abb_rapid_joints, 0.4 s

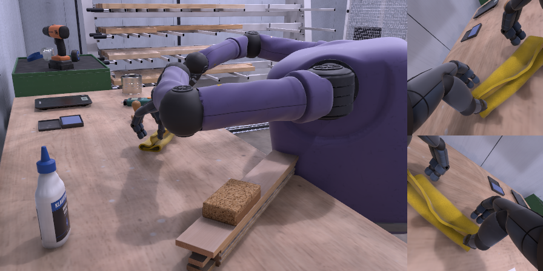R joints 109 12 -101 88 -114 62 -111, 590 29 46, -3 4 -100, 96 29 -2, 39, tips 17 13 106, 26 68 107, 7 68 107. L joints 96 45 -84 113 55 -79 73, 564 182 45, -2 -5 -100, -100 -5 2, 40, tips 17 -13 105, 26 -68 107, 7 -68 107. Torso joints 251. Camera 45 1075 389, 35 -88 -32, -93 -37 0
T_ROB_R: MoveAbsJ [108.9,11.8,-100.7,87.5,-113.6,62.1,-111.1], vmax, fine, tool0;
T_ROB_R: g_MoveTo 39.4;
T_ROB_R: Set_thumb [16.6,12.8,105.9];
T_ROB_R: Set_index [26.3,67.7,106.9];
T_ROB_R: Set_middle [7.2,67.7,106.9];
T_ROB_L: MoveAbsJ [96.2,45.5,-84.4,113.2,55.1,-79.4,73.2], vmax, fine, tool0;
T_ROB_L: g_MoveTo 39.6;
T_ROB_L: Set_thumb [16.6,-12.5,105.4];
T_ROB_L: Set_index [26.3,-67.8,106.6];
T_ROB_L: Set_middle [7.2,-67.8,106.6];
Set_torso [250.9];

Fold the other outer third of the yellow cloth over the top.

T_ROB_R: MoveAbsJ [109.1,10.5,-100.4,83.7,-105.9,63.8,-116.1], vmax, fine, tool0;
T_ROB_R: g_MoveTo 66.9;
T_ROB_R: Set_thumb [16.5,-1.2,106.0];
T_ROB_R: Set_index [26.3,82.2,106.1];
T_ROB_R: Set_middle [7.2,82.2,106.1];
T_ROB_L: MoveAbsJ [96.7,44.3,-83.6,110.2,61.5,-81.2,70.4], vmax, fine, tool0;
T_ROB_L: g_MoveTo 67.5;
T_ROB_L: Set_thumb [16.6,1.8,105.5];
T_ROB_L: Set_index [26.3,-81.8,106.6];
T_ROB_L: Set_middle [7.2,-81.8,106.6];
Set_torso [251.9];
